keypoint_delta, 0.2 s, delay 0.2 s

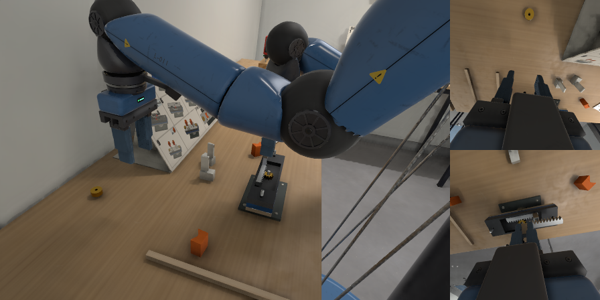R 117 293 492, 0 100 1, 33 0 94, 11. L -158 268 420, 0 100 0, 37 0 93, 45. Base. Camera 426, 3 52 85, 100 -6 0

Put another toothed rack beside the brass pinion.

R512517448503501509495501488 L500500500 B500500500
